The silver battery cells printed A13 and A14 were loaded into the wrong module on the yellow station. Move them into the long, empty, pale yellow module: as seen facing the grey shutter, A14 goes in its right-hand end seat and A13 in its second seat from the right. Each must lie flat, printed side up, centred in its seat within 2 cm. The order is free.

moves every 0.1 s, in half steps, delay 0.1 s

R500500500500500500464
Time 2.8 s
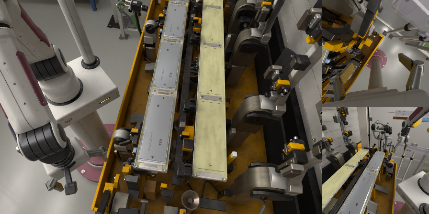C558 R441665295500600500420500439144

R502496500498504496500
R502488500495508488500
R506476502491516476500
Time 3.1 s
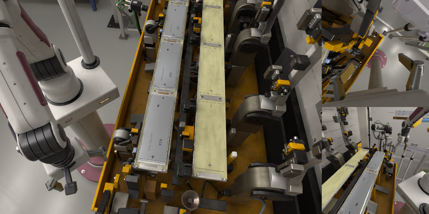C558 R441665295500600500420500440144

R512464503486524463500
R524456507480530455500
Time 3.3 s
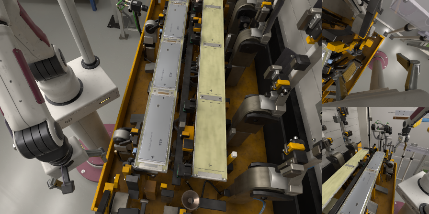C558 R442664295504600498419502442124

R535452510476534451500
R545454514476532453500
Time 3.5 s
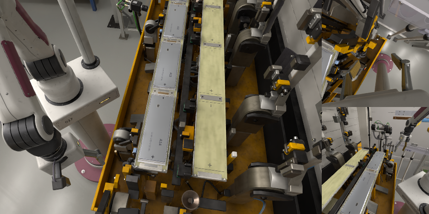C558 R443661295515599493415509448108

R551458518474528457500
R559464521476524463500
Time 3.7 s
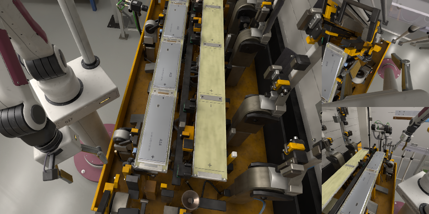C558 R446657296526595485413517455108

R567468527476520467500
R574472533479516471500
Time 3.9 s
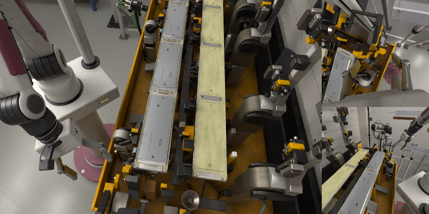C558 R450654298535591477412523459108

R580478538481512475500
R582484546483510481500
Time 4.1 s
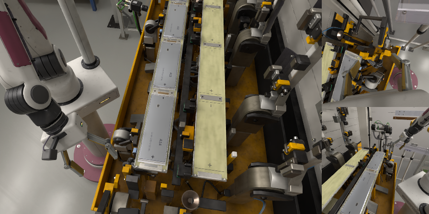C558 R456652300541586470412528462108

R586490550483508485500
R587492554485504489500
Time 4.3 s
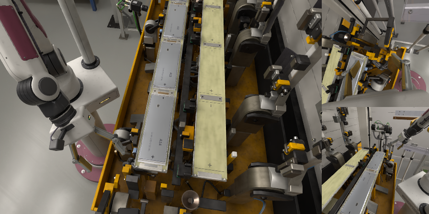C558 R462651303544582464412531463108

R583494556488502493500
R579496558492502496500
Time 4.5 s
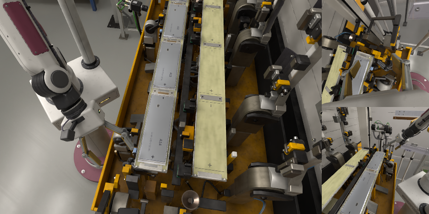C558 R469650307546579460413533464108

R581496560492502498500
R581496564492502500500
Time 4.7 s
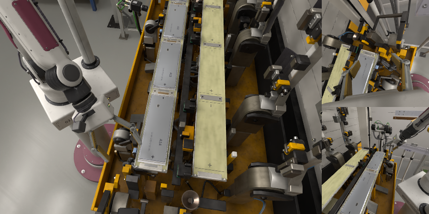C558 R475650311547577457413532463108

R579496568494504502500
R575498569496504506500
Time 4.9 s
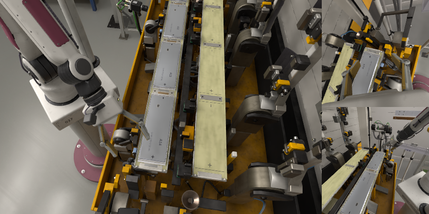C558 R481650316547576455413532463108

R569504569498508510500
R563508567501510512500
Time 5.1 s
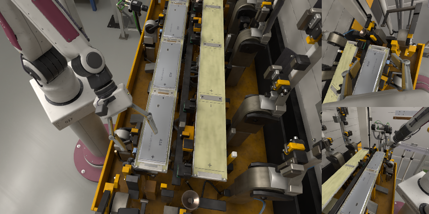C558 R487650321545576453412530464108

R557512565505514514500
R549516562507516516500
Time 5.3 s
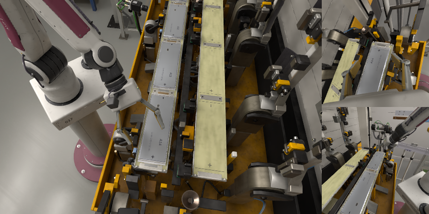C558 R492650326542577451410527466108

R543518556511520518500
R534522552513524519500
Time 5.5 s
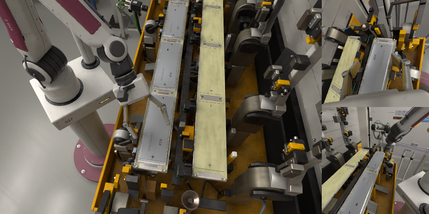C558 R496651330537579451408524470108

R526524545517530523500
R520528539523534525500
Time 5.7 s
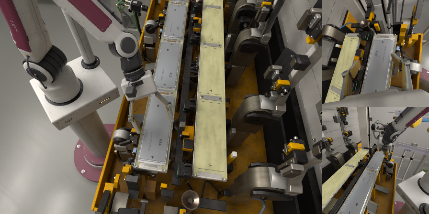C558 R499652334530582451405520476108

R511530529527538525500
R505532524531538523500
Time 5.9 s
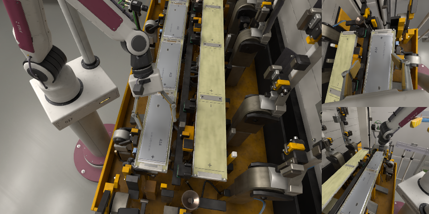C558 R501654337520586453402515485108

R501530516531536521500
R498526510527530517500
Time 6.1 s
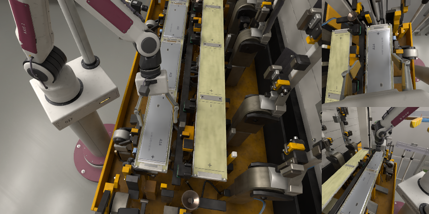C558 R501657339510590458401510497108

R498520506523524513500
R498514504516516509500
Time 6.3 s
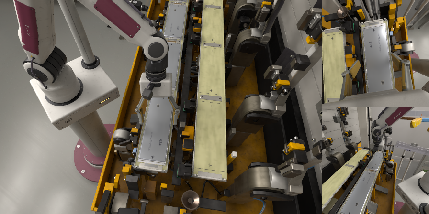C558 R501659340502593464400505506108

R500508502
hold
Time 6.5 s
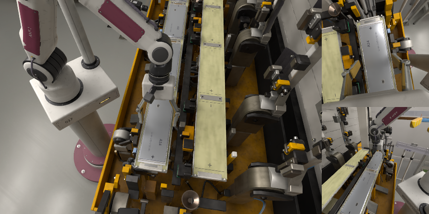C558 R501660341497595469401501512108

hold
hold
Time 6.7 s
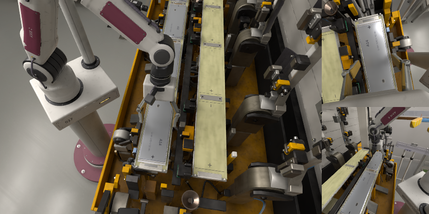C558 R501661341496596471401500513108

R498508500500502500500
R498516500
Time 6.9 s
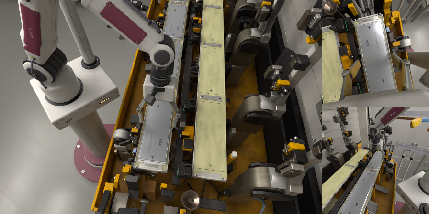C558 R501661341496596471401500513108

R498524500
R498526500
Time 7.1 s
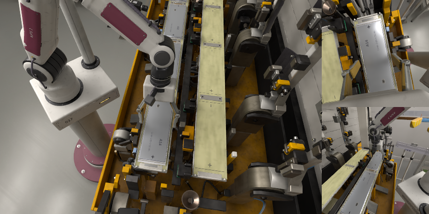C558 R501662341496596471401500514108

R498522500
R500516500
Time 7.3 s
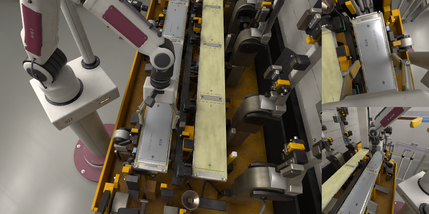C558 R501664341496596471401500514108

hold
hold
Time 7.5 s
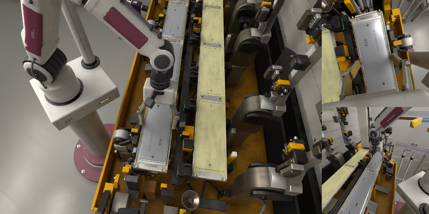C558 R501665341496596471401500514108

hold
hold
R500500500500500500472
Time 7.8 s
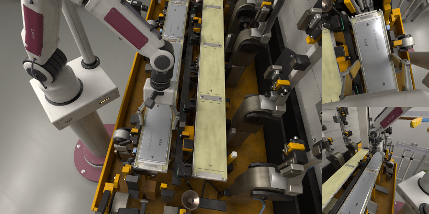C558 R501665341496596471401500514108

hold
hold
hold
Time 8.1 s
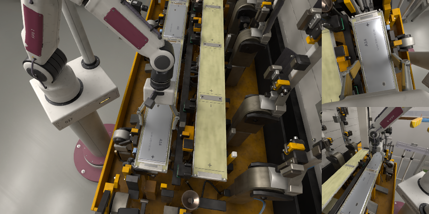C558 R501665341496596471401500514108

hold
hold
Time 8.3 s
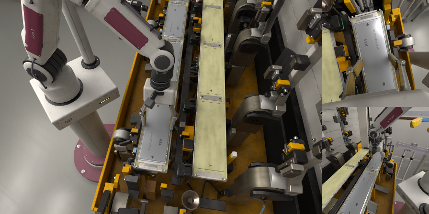C558 R501665341496596471401500514091

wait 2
R500494500
R500484500
R500470500
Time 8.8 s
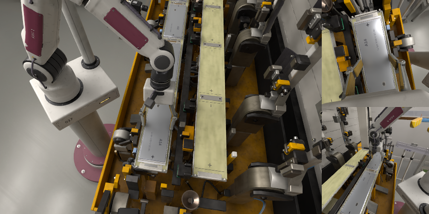C558 R501665341496596471401500514091

R500458500
R500458500
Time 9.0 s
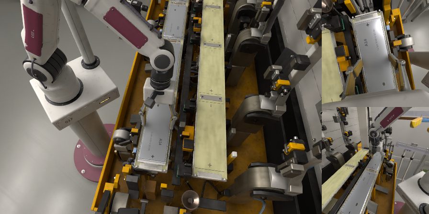C558 R501664341496596471401500514091

R500462500
R500474500
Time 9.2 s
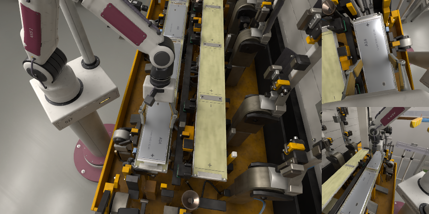C558 R501661341496596471401500514091

R500484502
hold
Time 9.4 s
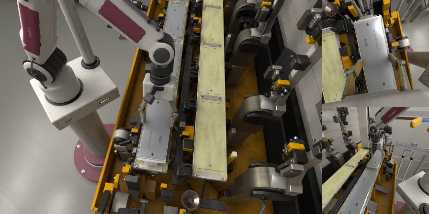C558 R501659341496596471401500514091

hold
hold
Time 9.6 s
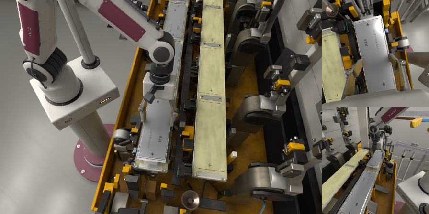C558 R501658341496596471401500514091

hold
R504488500
R512478497
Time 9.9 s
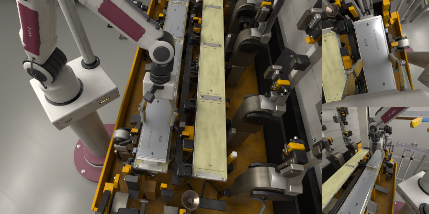C558 R501658341496596471401500514091

R536464494
R564458491
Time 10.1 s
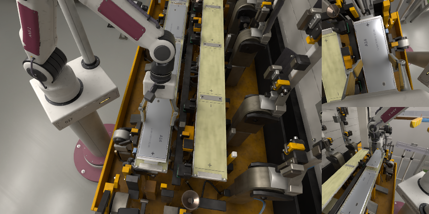C558 R501656341496596471401500514091

R596464488
R619474484
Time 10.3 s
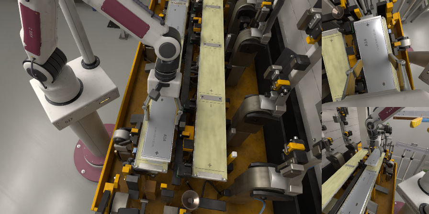C558 R506653340496596471401500514091

R633486482
R637494482
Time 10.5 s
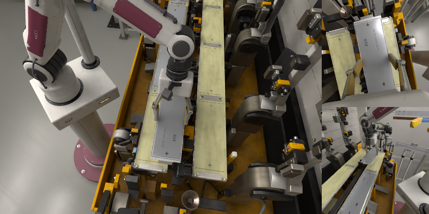C558 R515651339495596472401499514091

R633498482498498498500
R627500482
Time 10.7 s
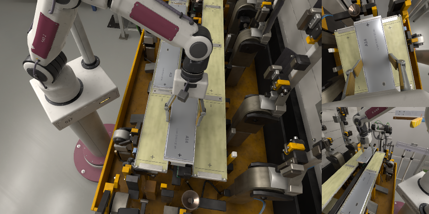C558 R526651338495596472401499514091

R617502484
R604508487
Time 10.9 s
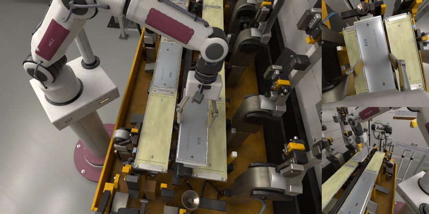C558 R535651336495596471401499514091

R584522490
R564536491
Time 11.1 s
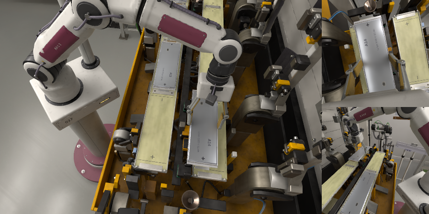C558 R543652335495596471401499514091

R542548494
R524552497
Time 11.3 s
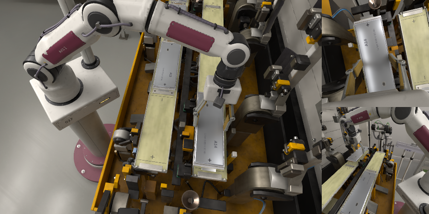C558 R548655335495596471401499514091

R512552499
R504546500
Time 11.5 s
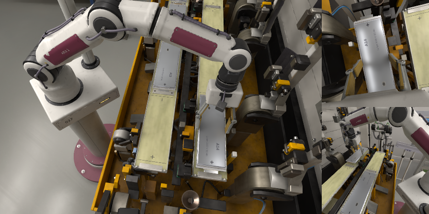C558 R550659334496596471401500514091

R502536500
R500526500
